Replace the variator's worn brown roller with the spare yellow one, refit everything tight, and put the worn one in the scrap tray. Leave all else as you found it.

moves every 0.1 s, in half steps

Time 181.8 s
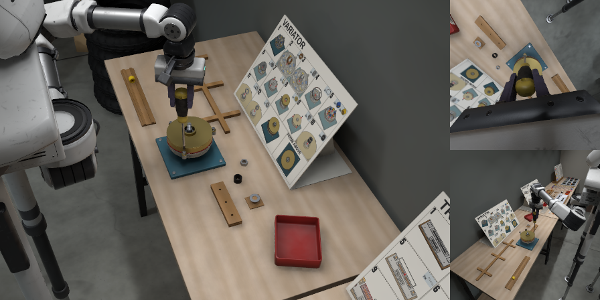C546 R479722506500600500402500520031e392680525

R498500501500618500500e500502500
R500500503500618500500e499498498
R498498504500618500500e499498498
R500498503500620500500e497494497
R501500504500620500500e503500500
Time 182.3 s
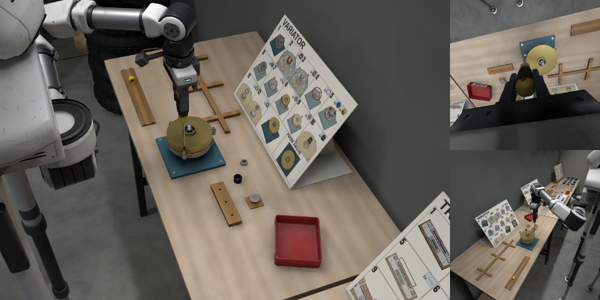C546 R479722507500600500472501596031e392680525

R501500504500618500500e503506503
R503500503500618500500e502494499
R503498503500620500500e504500502
R501498502500620500500e504502502
R503500500500618500500e499494498
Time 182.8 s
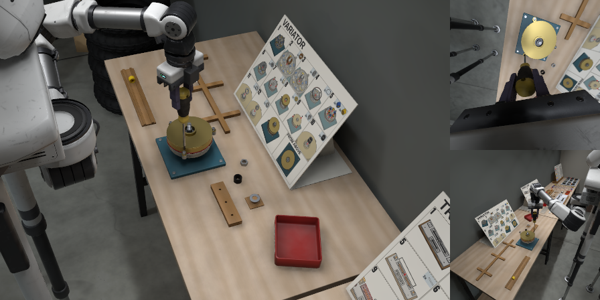C546 R479722508500600500565501576031e393681525

R503502500500618500500e504502502
R503502500500620500500e504502502
R503502500500620500500e505506503
R502502499500618500500e504502502
R503504497500610500500e504502502
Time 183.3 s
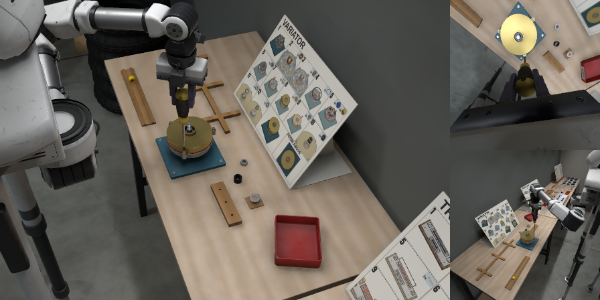C546 R480722507500600500595500468031e394682526

R502510499500570500500
R502516499500528500500
R500512500
hold
R500502500
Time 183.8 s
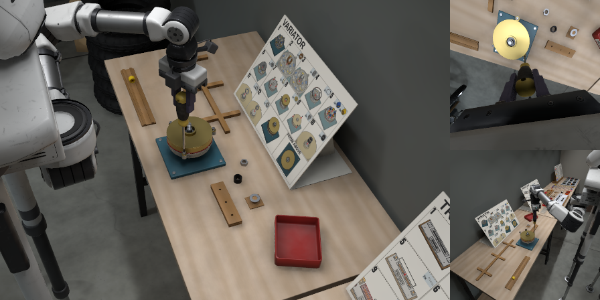C546 R481725507499600500580501440031e394683526

hold
R500502500500492500500
R500502500500450500500e491474489
R497502500500406500500
R496502501500386500500
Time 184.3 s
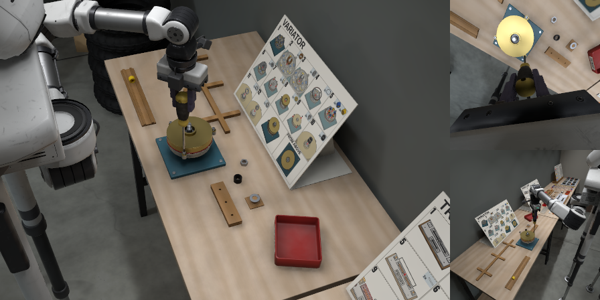C546 R480725507499600500596501471031e392678524

R498502501500382500500e489460481
R498502501500380500500e494480490
R498502501500380500500e496500498
R497502500499382498500e494504500
R499504498499382498500e493500498
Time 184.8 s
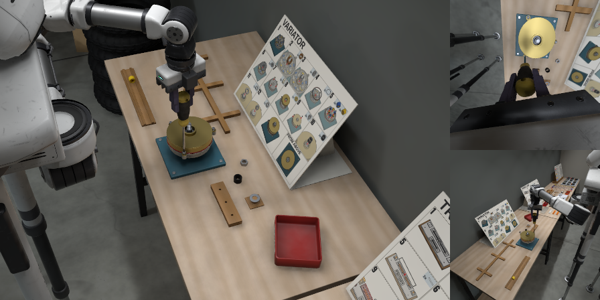C546 R479724508499600500571501571031e391673521

R500504497502382499500e494506502
R500504497502380499500e497502500
R502504499500380497500e496502498
R502504499500382497500e496508501
R502504499502382499500e496500498
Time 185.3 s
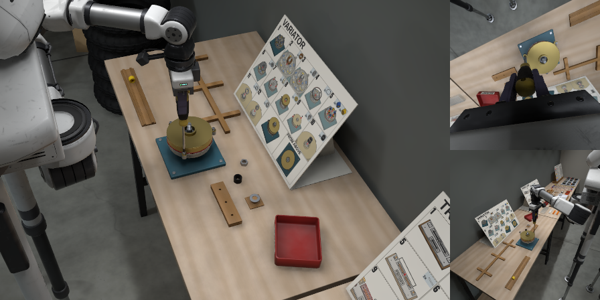C546 R479724507499600499480500598031e390673521

R502506499502382499500e496498498
R500506497502380499500e497508503
R500506497502380499500e498506501
R502506499500382500500e500502500
R502506499500382500500e504508505
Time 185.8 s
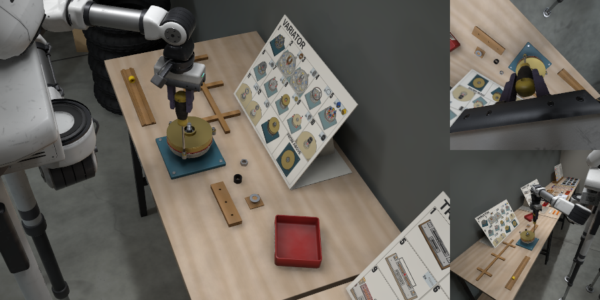C546 R479724506500600500402501517031e390672521

R503504500500380500500e503498500
R503504500500380500500e504496499
R503504500500382500500e505486493
R503504500501390502500e504494499
R501504502500428500500
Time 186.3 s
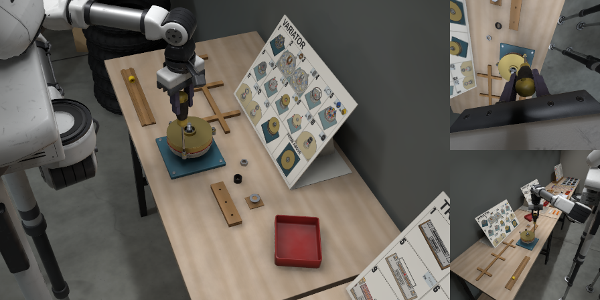C546 R480724506500600501437501422031e391671521

R501504502
hold
hold
R500494500
R503480500
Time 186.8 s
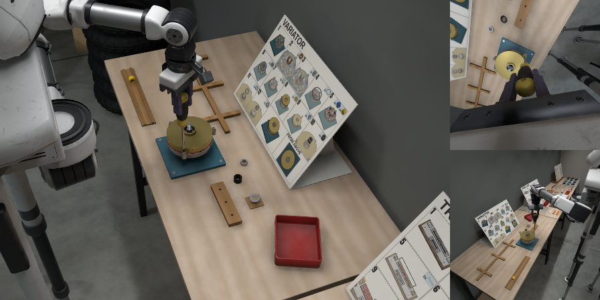C546 R480724506500600500448501415031e391670520

R501464502500506500500
R498458507501514502500e504498502
R496466522501534502500
R495478534501558502500
R493486543503576503500
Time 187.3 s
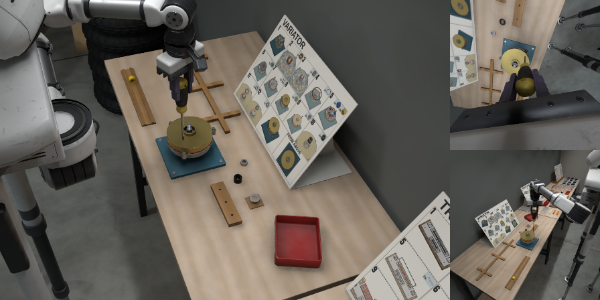C546 R479716510500600501428501430031e391672522

R494488548504584505500
R495488552504586502500e498514504
R496490554504588502500e493502498
R496494554506588500500e488498495
R498500552504588499500e487508498
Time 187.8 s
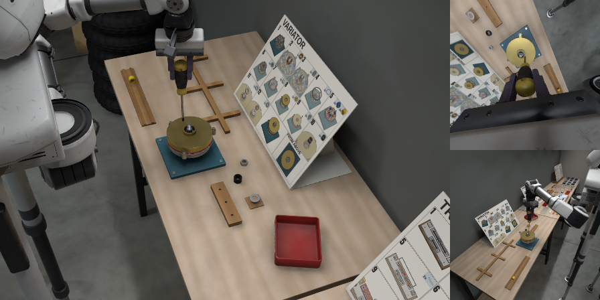C546 R478713524500600505400500502031e391677523

R496504551504588499500e485506495
R497508548504588499500e485512497
R497512548505588496500e483510496
R495516549503588497500e484522500
R497518548503588497500e490528504
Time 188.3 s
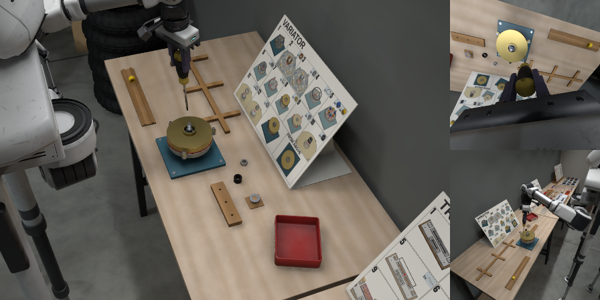C546 R477716537507600505432501574031e387680523

R497518545503588497500e489524502
R494518545502588496500e493526504
R491516545502588496500
R492518546500588494500e500522506
R494520545499588496500e504512505
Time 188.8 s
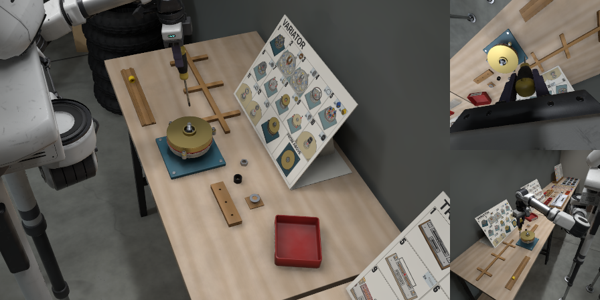C546 R476721549512599498506501600031e386688524

R492520546500588497500e511520509
R494522545499588496500e516510510
R493520543499588496500e522498510
R491518542499588496500e522488507
R490522543495580494500e528496510
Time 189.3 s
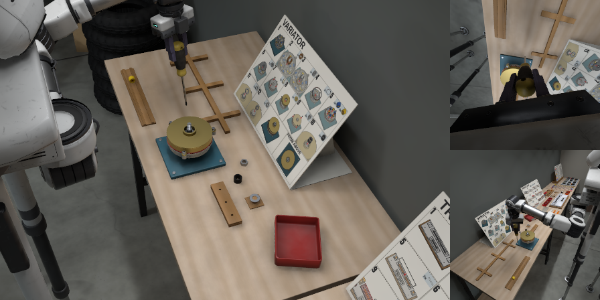C546 R474726561510599487576501564031e390689526

R487530546489568494500e530496511
R486542544481542490500e527516513
R484550543474518488500e527536516
R484556540471504488500e526546515
R485558537471500488500e530532513
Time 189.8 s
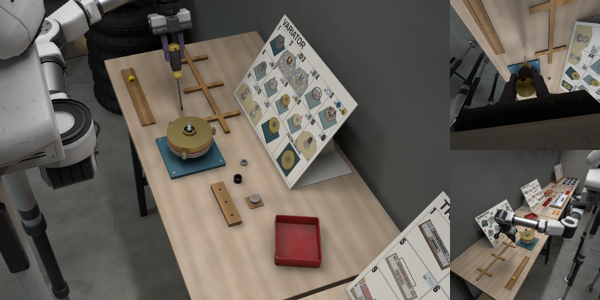C546 R470737572513593465593500536031e398695530

R489552533475500490500e540526516
R492544531478500493500
R496536522482500494500
R494530518488500495500
R488534526502500499500
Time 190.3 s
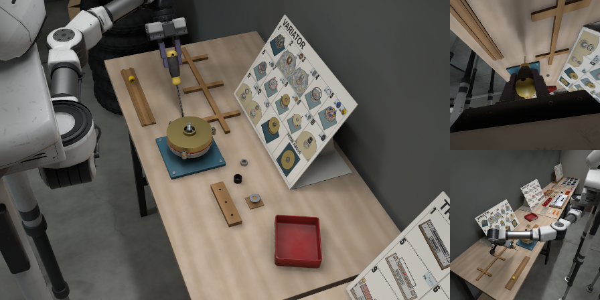C546 R468749580519583448594500535031e408703533

R483542538515498505500
R480552547526498512500
R479568552537500515500
R484576551541500517500
R485580547543500516500
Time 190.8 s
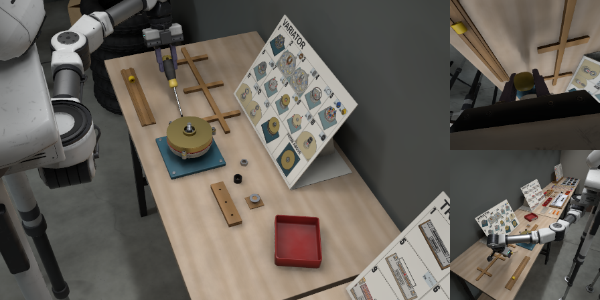C546 R463760590514592462593500536031e409705533

R489580542543500516500
R492576536540500516500
R494566527535500512500
R494552518528500510500
R498536510519500507500
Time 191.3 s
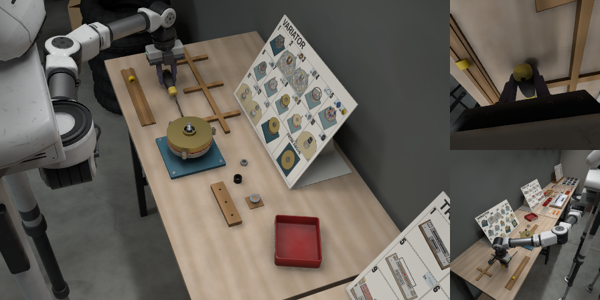C546 R461780599502600493593501536032e404708532

R500524506514500504500
R498514504510498502500
hold
hold
R501504502504500502523
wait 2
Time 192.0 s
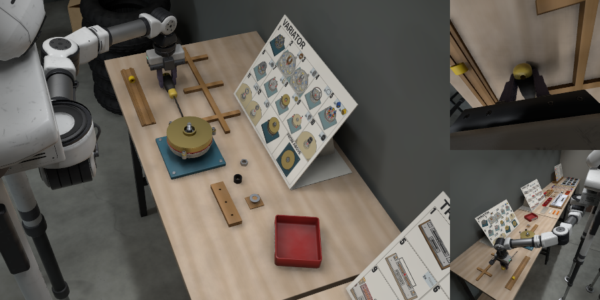C546 R460782599501600498594500535031e402709532

hold
hold
hold
R500496500
R498484501
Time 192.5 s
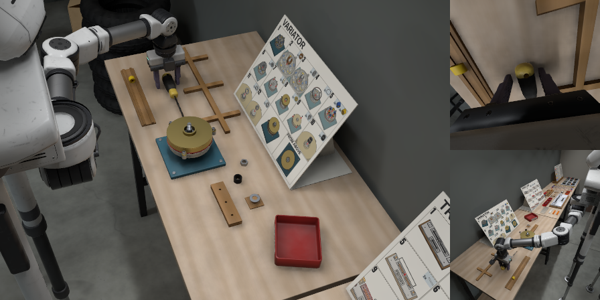C546 R460783600500600500593500536054e402708532

R500468500
R500446494
R501432486
R507440465
R518456442
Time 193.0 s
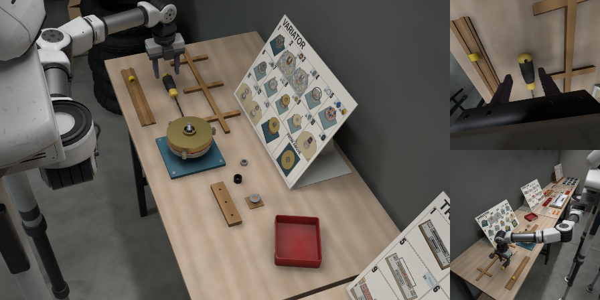C546 R461769596500600500593500536054e398701531

R529460417
R531458402
R530460392
R529464390
R530466392
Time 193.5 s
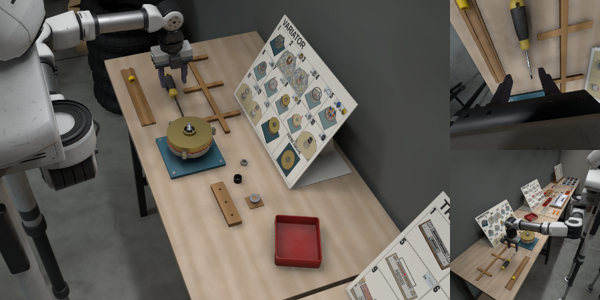C546 R469759570500600501593500536054e389692526

R532466390
R534464386
R532464385
R532470387
R530478394
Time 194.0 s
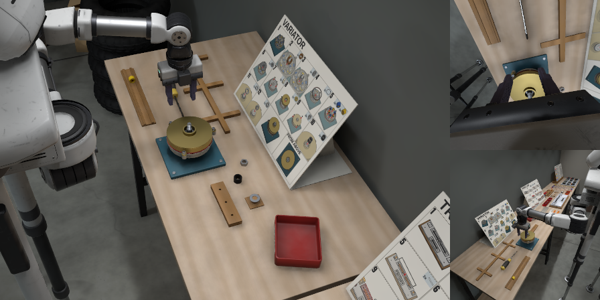C546 R476751544500600501593500536054e388684524

R528492410
R525506428
R518524453
R512540474
R504546489
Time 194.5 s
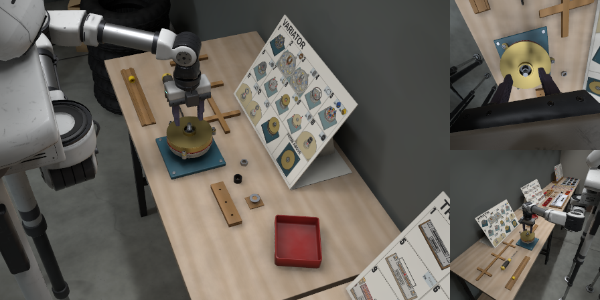C546 R482754524500600500593500536054e392683526

R502542496
R500530500
R501518502
R500508503
hold
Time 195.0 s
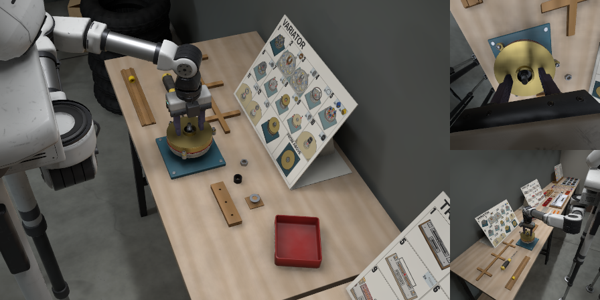C546 R482761524500600500593500535054e393686527

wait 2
R500500500500500500460
R500500500500500500460
R500500500500500500460
hold
R500500500500500500460
